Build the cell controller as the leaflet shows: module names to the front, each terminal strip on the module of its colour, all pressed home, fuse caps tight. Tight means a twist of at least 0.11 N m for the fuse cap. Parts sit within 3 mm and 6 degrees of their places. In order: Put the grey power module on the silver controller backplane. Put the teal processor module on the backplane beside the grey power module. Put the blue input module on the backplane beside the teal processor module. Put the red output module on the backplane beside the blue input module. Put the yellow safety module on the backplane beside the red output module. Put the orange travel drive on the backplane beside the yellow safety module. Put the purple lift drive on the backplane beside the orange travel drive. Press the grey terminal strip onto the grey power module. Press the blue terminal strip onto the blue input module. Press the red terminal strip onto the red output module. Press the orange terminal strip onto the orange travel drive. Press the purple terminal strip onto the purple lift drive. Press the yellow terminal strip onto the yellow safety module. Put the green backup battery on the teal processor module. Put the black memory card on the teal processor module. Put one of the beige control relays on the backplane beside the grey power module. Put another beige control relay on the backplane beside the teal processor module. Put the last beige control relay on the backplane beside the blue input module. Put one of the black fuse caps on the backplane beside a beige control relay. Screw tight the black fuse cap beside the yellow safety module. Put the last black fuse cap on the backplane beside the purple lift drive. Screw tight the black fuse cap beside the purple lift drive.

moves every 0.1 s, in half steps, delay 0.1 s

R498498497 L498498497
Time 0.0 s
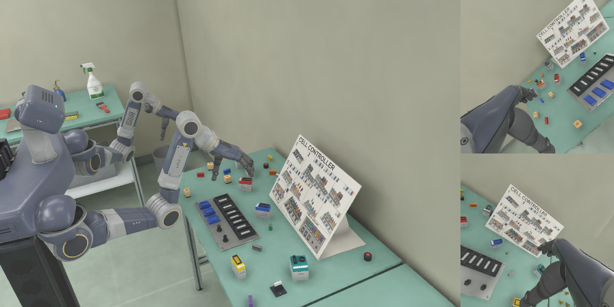C529 R486665512500600500597500525096t515488623i521606624m504606625r487607622l472604602e429682491 L426674610500600500403500476096t515512623i521394624m504394625r487393622l472396602e363688613

R498496497 L498494497
R499488498e500488500 L499486498e500488500
R499474498e500476500 L499474498e500476500
R498462497e500464500 L498464497e502466499
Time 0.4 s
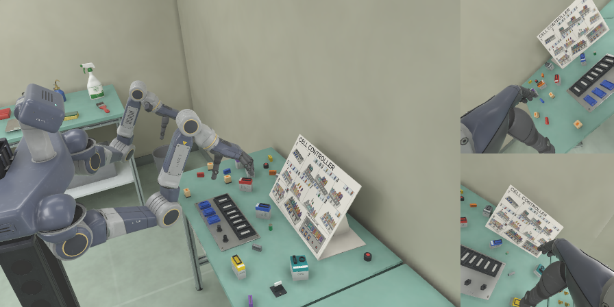C529 R486662512500600500597500525096t515488623i521606624m504606625r487607622l472604602e429679492 L426671610500600500403500476096t515512623i521394624m504394625r487393622l472396602e363685613

R498454497e500456500 L498454497e503458500
R498446497e503448500 L498444497e504448502
R498452497e502452499 L498450497e503452500
R499454496e500456500 L499454496e502456499
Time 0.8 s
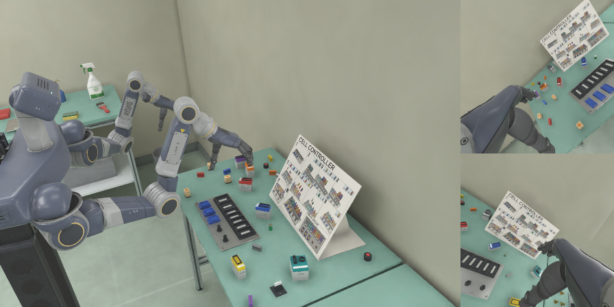C529 R485652512500600500597500525096t515488623i521606624m504606625r487607622l472604602e430669492 L426660610500600500403500475096t515512623i521394624m504394625r487393622l472396602e363675613

R499454496e500454500 L500454497e503456500
R498456497e500458500 L499456498e500458500
R498458497e500460500 L498458497e500460500
R499458498e500460500 L498458497e500460500
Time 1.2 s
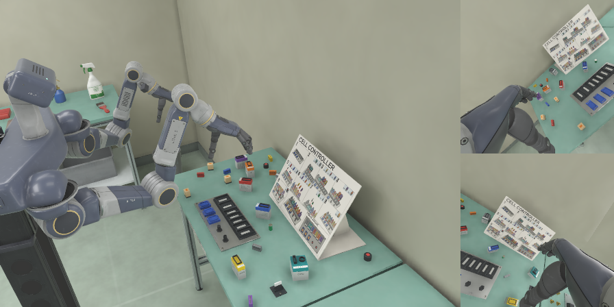C529 R486642512500600500597500525096t515488623i521606624m504606625r487607622l472604602e430659492 L426651610500600500403500476096t515512623i521394624m504394625r487393622l472396602e363666613

R499458498e500458500 L498456497e502460499
R498456497e500456500 L498454497e502456499
R498454497e500456500 L498454497e500456500
R498456497e500458500 L498456497e500458500
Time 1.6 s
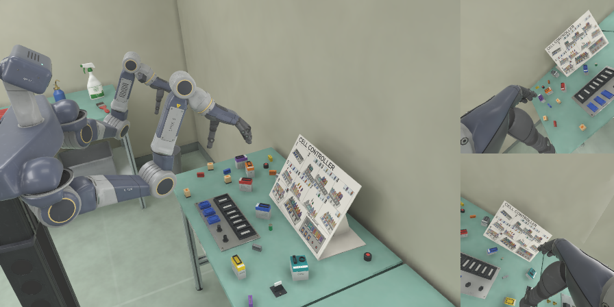C529 R486633512500600500597500525096t515488623i521606624m504606625r487607622l472604602e430650492 L426641610500600500403500476096t515512623i521394624m504394625r487393622l472396602e363656613

R498460497e500460500 L498458497e502460499
R498460497e500460500 L498458497e502460499
R498460497e500462500 L499460498e500462500
R498466497e499468498 L499468498e499468498
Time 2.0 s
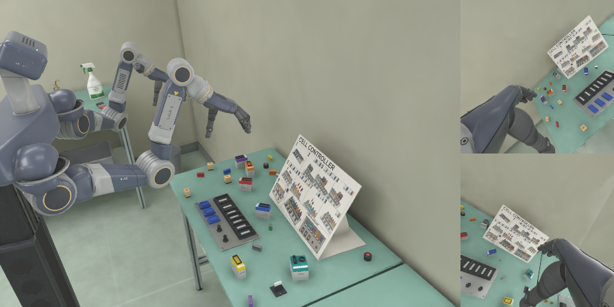C529 R486624512500600500597500525096t515488623i521606624m504606625r487607622l472604602e430641492 L426633610500600500403500476096t515512623i521394624m504394625r487393622l472396602e363647613

R498478497e498478497 L498478497e496478495
hold
hold
hold
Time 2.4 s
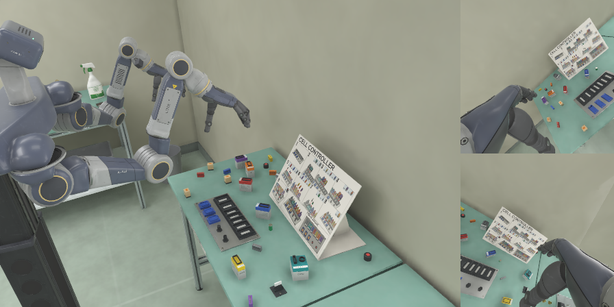C529 R485622512500600500597500525096t515488623i521606624m504606625r487607622l472604602e429638491 L426630610500600500403500476096t515512623i521394624m504394625r487393622l472396602e362645612

hold
hold
hold
B504501501
B512503504
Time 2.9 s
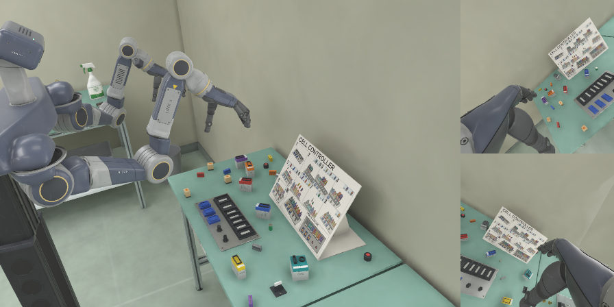C529 R486622512500600500597500525096t515488623i521606624m504606625r487607622l472604602e429638491 L426630610500600500403500476096t515512623i521394624m504394625r487393622l472396602e363645613

B521506507
B530508509
R507502502 L507502502 B537509510
B543511512
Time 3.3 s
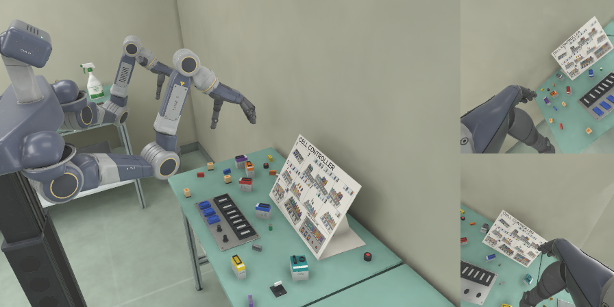C529 R494621520500600500596500527096t515488623i521606624m504606625r487607622l472604602e441638500 L432630617500600500404500473096t515512623i521394624m504394625r487393622l472396602e371645619

B547513514
B550514516
B552514516
B553514516
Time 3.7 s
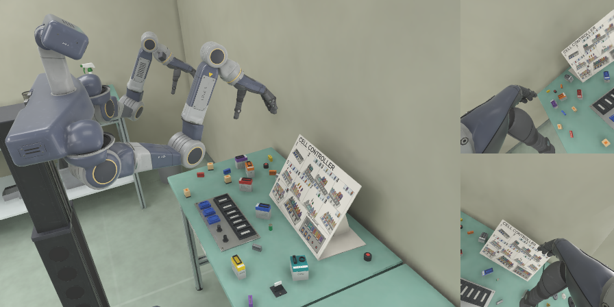C529 R512621538500600500595500531096t515488623i521606624m504606625r487607622l472604602e459638515 L445630632500600500405500469096t515512623i521394624m504394625r487393622l472396602e384645631

B552514516
B550513515
B546512514
B540511512
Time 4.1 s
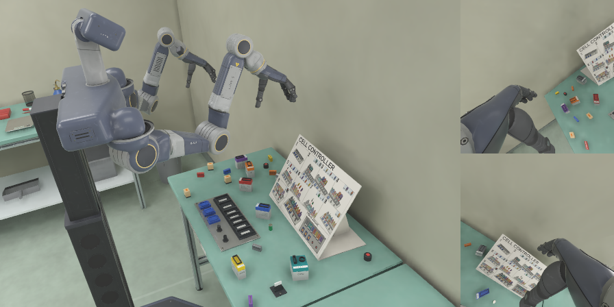C529 R530622557500600500594500535096t515488623i521606624m504606625r487607622l472604602e478638532 L459630648500600500406500465096t515512623i521394624m504394625r487393622l472396602e397645644

B534509510
B527507508
B518505506
B509502503
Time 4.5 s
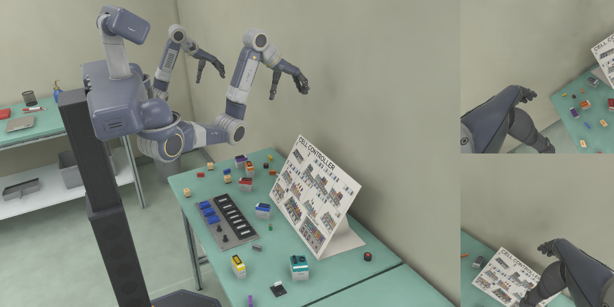C529 R540622570500600500592500538096t515488623i521606624m504606625r487607622l472604602e487638541 L467630658500600499407500462096t515512623i521394624m504394625r487393622l472396602e404645652

hold
hold
hold
hold
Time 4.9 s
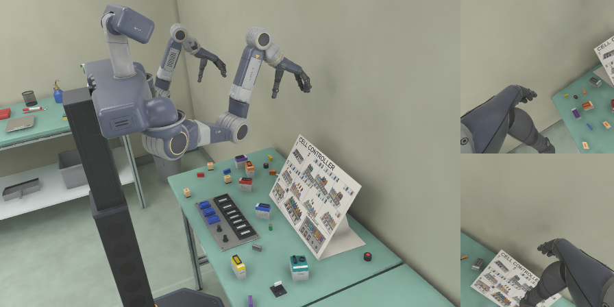C529 R540621570500600500592500538096t515488623i521606624m504606625r487607622l472604602e488638542 L467630659500600500408500462096t515512623i521394624m504394625r487393622l472396602e404645652

hold
hold
hold
hold
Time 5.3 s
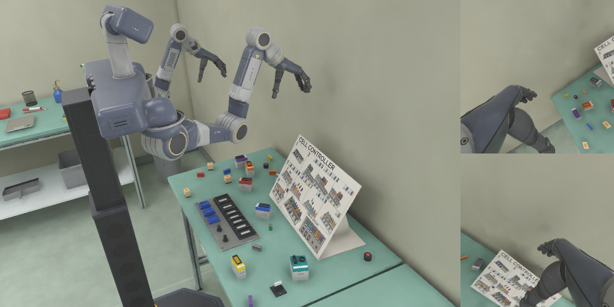C529 R541622571500600500592500538096t515488623i521606624m504606625r487607622l472604602e488638542 L467630659500600499408499462096t515512623i521394624m504394625r487393622l472396602e404645652

hold
hold
hold
Li501500500r500508501l500501501
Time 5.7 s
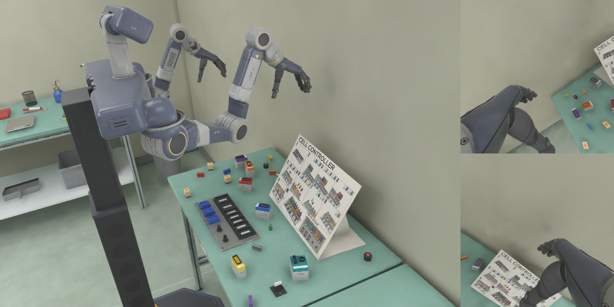C529 R540621570500600500592500538096t515488623i521606624m504606625r487607622l472604602e488638542 L467630659500600500408500462096t515512623i521394624m504394625r487393622l472396602e404645652

Li502500500m501500500r500538496l502520507
Li502500500m502500500r502563471l505552498
Lr502552451l507562471
Lr502525452l505540452
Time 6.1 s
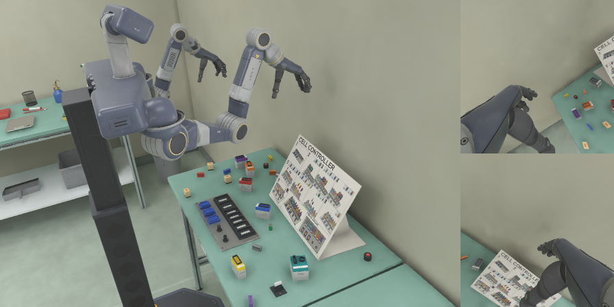C529 R541621571500600500592500538096t515488623i521606624m504606625r487607622l472604602e488638542 L467630659500600500408500462096t515512623i523395624m505394625r487435615l474421609e404645652

Lr501504474l502512464
Ll500499483
hold
L507508492t500492501i500511501m500508500r500500498l500500497e499504498
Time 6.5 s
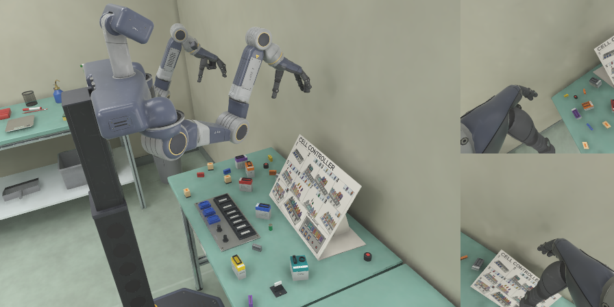C529 R541621571500600500592500538096t515488623i521606624m504606625r487607622l472604602e488638542 L467630659500600500408500462096t515512623i523394624m506394625r490460568l478461562e404645652

L518522484499498498500t500488501i500514501m500512500e490508497
L533542473496496498500t500491501i501508500m500512500r500500499e484510495
L548558464495496496500t500495500i501504500m500505500e474510495
L556568458495494496500i500501500m501500500e484516492
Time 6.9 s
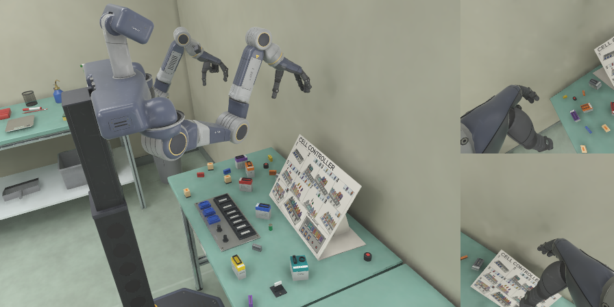C529 R541621570500600500592500538096t515488623i521606624m504606625r487607622l472604602e488638542 L471635656500600498408500460081t515502624i523407625m506405625r490460566l478461560e402646652

L558572457495494496500t500490501i500506501m500503500r500500499l501500499e509530486
L560574456495496496500t500498500i500501500m500502500r500499500l501500500e526542478
L561574458495494496500t500492500i500504500m500505500r500500499l500500499e528546474
L561574458495494496500t500502500i500498500m500501500r500500501l500500501e527544473
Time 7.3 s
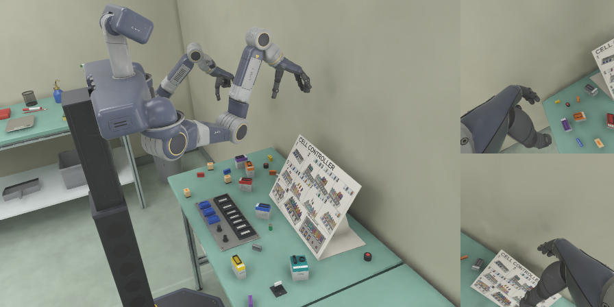C529 R541621570500600500592500538096t515488623i521606624m504606625r487607622l472604602e488638542 L486653646503600494410500457071t515496625i524410626m506408625r490460566l479461559e404655647

L558574457495494496500i500498500e526542471
L556572458495494496500t500504500m500499500e531548465
L556572458495496496500m500499500
L556574458495496496500
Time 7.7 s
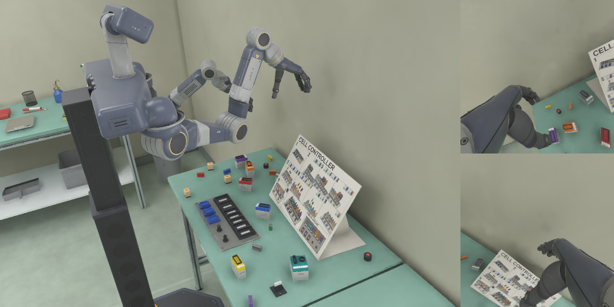C529 R540621570500600500592500538096t515488623i521606624m504606625r487607622l472604602e488638542 L499670638505599489412499453073t515497625i524409626m506409625r490460566l479461560e410664640

L556576458496494495500
L555576460496494495500
L555576460494494495500
L555576460494494495500e523520471
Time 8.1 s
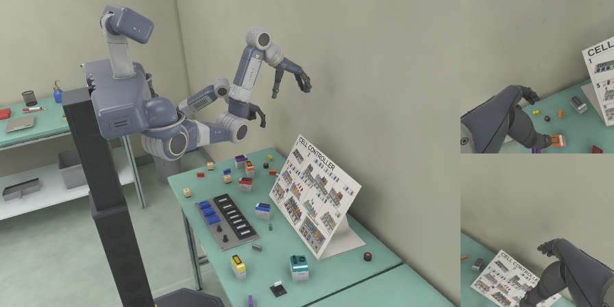C529 R541621570500600500592500538096t515488623i521606624m504606625r487607622l472604602e488638542 L512686629508599486414499449074t515498625i524409626m506409625r490460566l479461560e415671632

L555578460496494495500e525516474
L554576462496494495500e528514474
L552578462495494496500e530514473
L550578463495494496500e533510473
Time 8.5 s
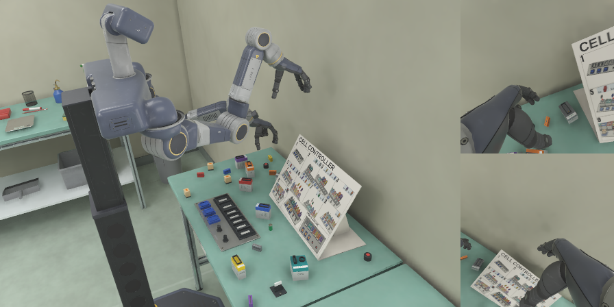C529 R541621570500600500592500538096t515488623i521606624m504606625r487607622l472604602e488638542 L523702622511598482416499446074t515498625i524409626m506409625r490460566l479461560e420674628

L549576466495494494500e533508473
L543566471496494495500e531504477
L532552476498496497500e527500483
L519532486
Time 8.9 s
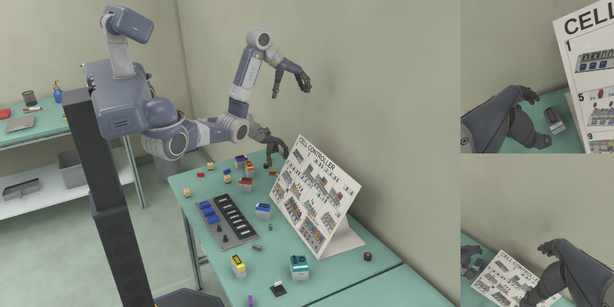C529 R541621570500600500592500538096t515488623i521606624m504606625r487607622l472604602e488638542 L534720614514597479418499443074t515498625i524409626m506409625r490460566l479461560e428675622

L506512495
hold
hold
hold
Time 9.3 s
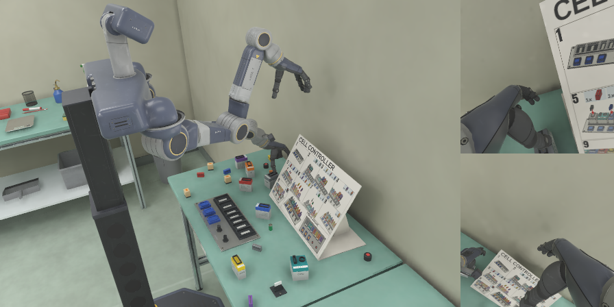C529 R541621570500600500592500538096t515488623i521606624m504606625r487607622l472604602e488638542 L536723613515597479418500443074t515498625i524409626m506409625r490460566l479461560e428676621

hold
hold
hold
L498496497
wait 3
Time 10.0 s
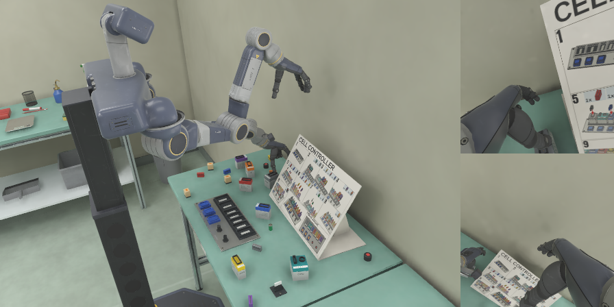C529 R541621570500600500592500538096t515488623i521606624m504606625r487607622l472604602e488638542 L536723613515597479418500442074t515498625i524409626m506409625r490460566l479461560e428676621

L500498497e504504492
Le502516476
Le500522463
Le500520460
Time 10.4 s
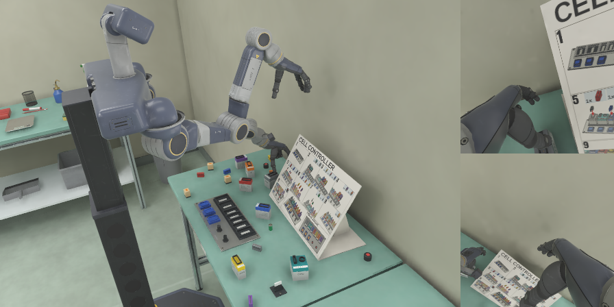C529 R541621570500600500592500538096t515488623i521606624m504606625r487607622l472604602e488638542 L536723612515597479418500442074t515498625i524409626m506409625r490460566l479461560e428677619

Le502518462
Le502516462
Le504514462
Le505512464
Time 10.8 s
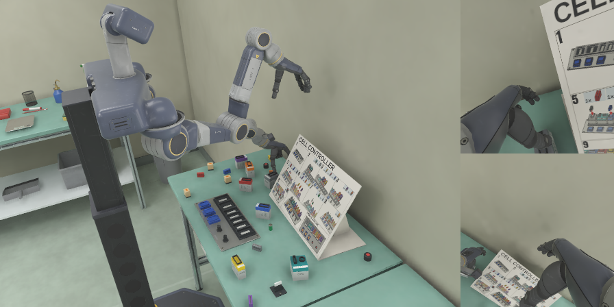C529 R541621570500600500592500538096t515488623i521606624m504606625r487607622l472604602e488638542 L536722612515597479418500443074t515498625i524409626m506409625r490460566l479461560e428682608

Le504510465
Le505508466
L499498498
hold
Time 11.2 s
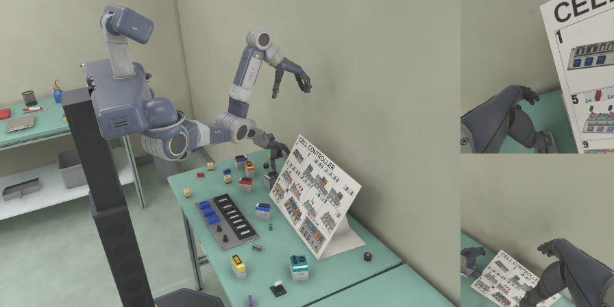C529 R541621570500600500592500538096t515488623i521606624m504606625r487607622l472604602e488638542 L536723612515597479418500443074t515498625i524409626m506409625r490460566l479461560e429684601

hold
L473500497500502500500
L448500496500506500500
L438500496499508498500
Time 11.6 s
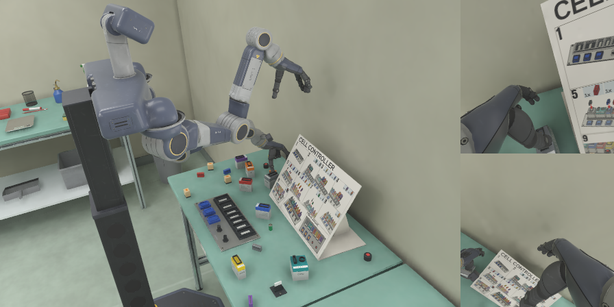C529 R541622570500600500592500538096t515488623i521606624m504606625r487607622l472604602e488638542 L531723612514597479417500444074t515498625i524409626m506409625r490460566l479461560e424686600

L445500496499508498500
L466500498
hold
hold
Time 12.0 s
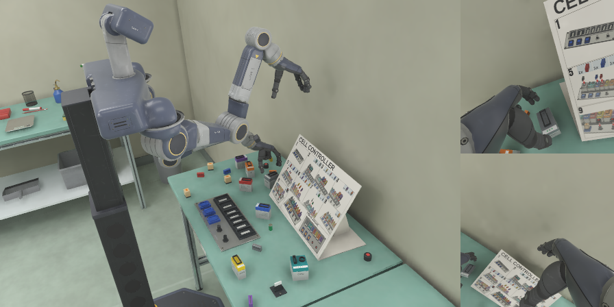C529 R540621570500600500592500538096t515488623i521606624m504606625r487607622l472604602e488638542 L523723612514596478415500447074t515498625i524409626m506409625r490460566l479461560e417689597

hold
L498498497
hold
L498502497
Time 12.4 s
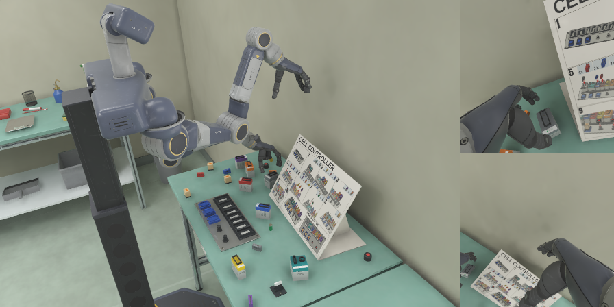C529 R541621570500600500592500538096t515488623i521606624m504606625r487607622l472604602e488638542 L523723612514596477415500447074t515498625i524409626m506409625r490460566l479461560e417689597

L501524494503500500500
L504546492
L503552490
L501544492
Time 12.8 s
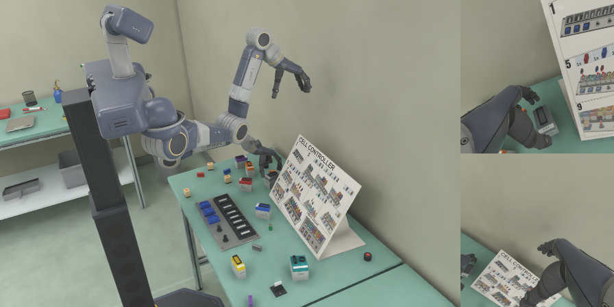C529 R541621570500600500592500538096t515488623i521606624m504606625r487607622l472604602e488638542 L524731611514597478415500447074t515498625i524409626m506409625r490460566l479461560e417689596

L499526496
hold
hold
hold
hold
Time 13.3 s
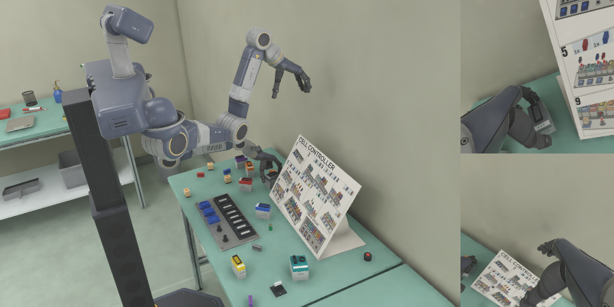C529 R541621570500600500592500538096t515488623i521606624m504606625r487607622l472604602e488638542 L524735610514597479415500447074t515498625i524409626m506409625r490460566l479461560e417689596

Lt500493500i500507500m500508500
Lt500490500i500511500m500512500
Lt500490500i500511500m500512500
Lt500490500i500505500m500505500
Lt500502500i500505500m501500500
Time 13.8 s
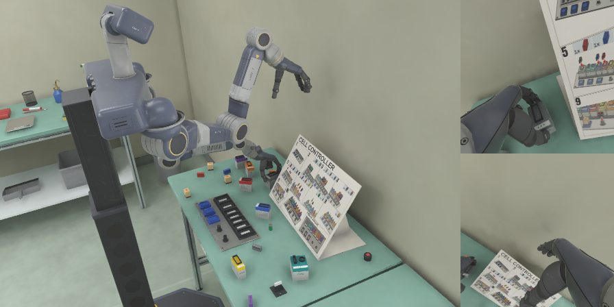C529 R541621570500600500592500538096t515488623i521606624m504606625r487607622l472604602e488638542 L524734611514597479415500447054t515488625i524420626m506420626r490460566l479461560e417689596

Lt500495499m500504499r500500499l500500499
Lt501479496i499511498m500512497r500500497l501500498
Lt503463491i498516497m499518495l501500497
Lt503461490i498518496m499518495r500500497
Lt504460489i498522496m499522494r500500497l501500497
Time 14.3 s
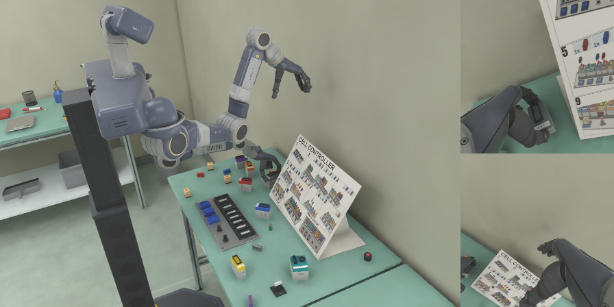C529 R541621570500600500592500538096t515488623i521606624m504606625r487607622l472604602e488638542 L524735610514597479415500447050t515487624i524422625m506422625r490460564l479461558e417689596

Lt503461489i498521496m499521494r500500497
Lt503464491i499519496m500519495r500500497l501500498
Lt502468493i499516497m500516496r500500497l500500498
L498486497t501476496i499512498m500512497l500500498
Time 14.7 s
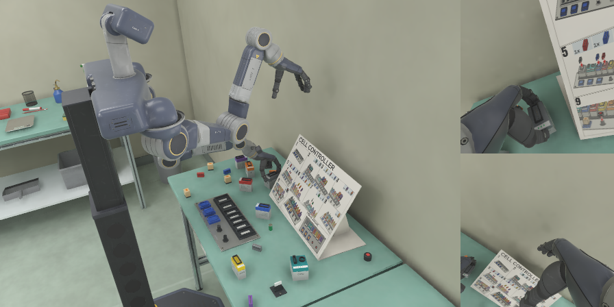C529 R541621570500600500592500538096t515488623i521606624m504606625r487607622l472604602e488638542 L524735610514597479415500447050t515487625i524422625m506422625r490460560l480461555e417689596

L498464497t501480497i499510499m500510498r500499497l500499498
L488438494t501483498i499508499m500509498
L473414487500502500500t501485498m500508498l500499499
L452412478500506500500t501481498i499509499m499510498r499499499l500499499
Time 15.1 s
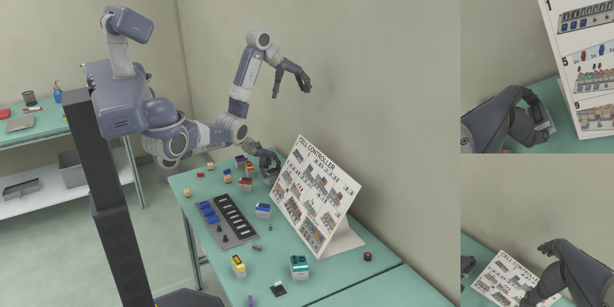C529 R541621570500600500592500538096t515488623i521606624m504606625r487607622l472604602e488638542 L522725610514597479415500447051t515488625i524422626m507422625r491460557l479460552e415689595

L432424468500508500500t502474496i499512498m499513497
L416444460500508500500t502470494i499514497m499515496r499499499l500499499
L406464457500508500500t502469493i499515497m500515496r500498499l500499499
L401486454501508502500
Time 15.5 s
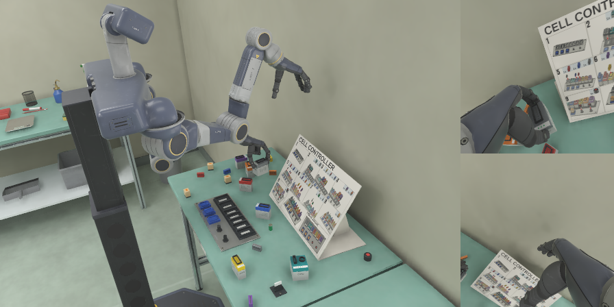C529 R541621570500600500592500538096t515488623i521606624m504606625r487607622l472604602e488638542 L507711603514597478413501452050t515488625i524423625m506422625r490459556l478459551e404692586

L400504452501508502500t502471494i499514498
L402518451500510500500
L403530452500510500500t502473495i499513498m499514496
L408540456500508500500t502475496i499512498m499513497
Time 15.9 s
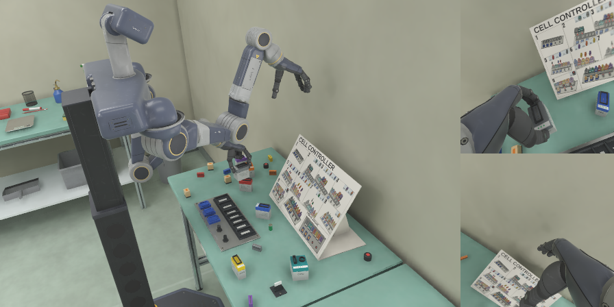C529 R541621570500600500592500538096t515488623i521606624m504606625r487607622l472604602e488638542 L486712593512597478410502457050t515488625i524422626m507422625r490457556l478458551e383687568

L416550460500508500500t502476496m500512497
L435554469t502477496i499511498
L459550481500502503500
L478536491m499511497
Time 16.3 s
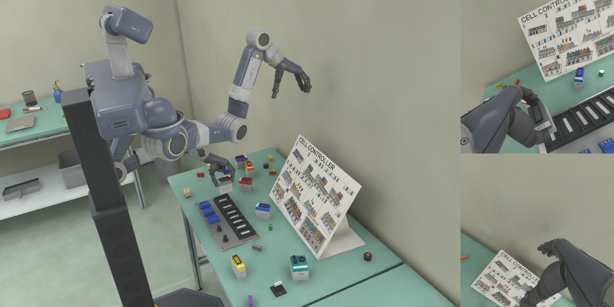C529 R540621570500600500592500538096t515488623i521606624m504606625r487607622l472604602e488638542 L470723586511597477408502461051t515488625i524422625m507422625r490457556l478458551e368678556

Lt501475496m499512497
L496502498t502473495i499513498m499513496
hold
hold
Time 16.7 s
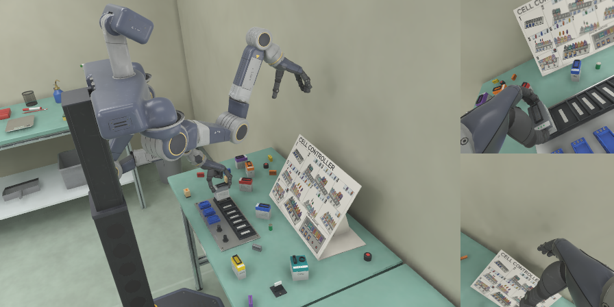C529 R541621570500600500592500538096t515488623i521606624m504606625r487607622l472604602e488638542 L468727585510597477408501461050t515488624i524422625m506422625r490457556l478458551e367677556

hold
hold
hold
L504502499503502500500
